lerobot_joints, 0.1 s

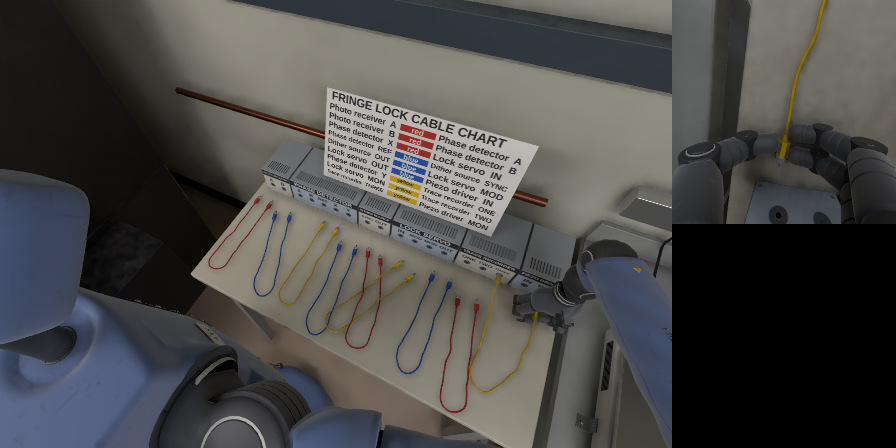R joints 107 74 -126 98 -70 2 14, 640 -661 2, 0 0 -100, -14 99 0, 9, tips 0 -17 158, 15 14 160, -15 15 160. Torso joints 747. Base. Camera 135 -369 1001, 45 31 -84, 47 -88 -7
{"j1.pos": 107.3, "j2.pos": 74.5, "j3.pos": -125.6, "j4.pos": 98.0, "j5.pos": -70.4, "j6.pos": 1.8, "j7.pos": 14.2, "grip.pos": 6, "thumb_x.pos": 0.0, "thumb_y.pos": -16.7, "thumb_z.pos": 158.2, "index_x.pos": 15.2, "index_y.pos": 14.2, "index_z.pos": 159.7, "middle_x.pos": -15.2, "middle_y.pos": 15.0, "middle_z.pos": 159.9, "t1.pos": 746.8, "forward.pos": 0.0, "left.pos": 0.0, "turn_left.pos": 0.0}

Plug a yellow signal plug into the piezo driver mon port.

{"j1.pos": 107.3, "j2.pos": 74.5, "j3.pos": -125.6, "j4.pos": 98.0, "j5.pos": -70.4, "j6.pos": 1.8, "j7.pos": 14.2, "grip.pos": 6, "thumb_x.pos": 0.0, "thumb_y.pos": -18.8, "thumb_z.pos": 158.1, "index_x.pos": 15.2, "index_y.pos": 9.7, "index_z.pos": 159.7, "middle_x.pos": -15.2, "middle_y.pos": 15.9, "middle_z.pos": 159.9, "t1.pos": 746.7, "forward.pos": 0.1, "left.pos": -0.1, "turn_left.pos": 0.0}
